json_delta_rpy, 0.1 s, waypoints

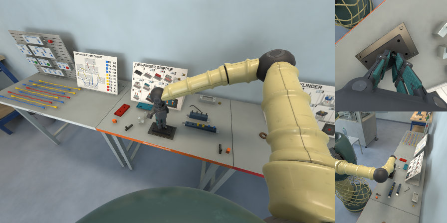R 664 -24 54, 0 -2 -100, 96 29 -1, 18. Base. Head -6 45. Camera 131 -9 705, 70 -7 -71, -11 -99 0

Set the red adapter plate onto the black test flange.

{"arm": {"position": {"x": 0.0, "y": 0.0, "z": 6.0}, "rotation": {"roll": 0.8, "pitch": -0.2, "yaw": 0.0}}, "base": {"forward": -0.3, "left": 0.0, "turn_left": 0.0}, "head": {"pan": 0.4, "tilt": 0.0}}
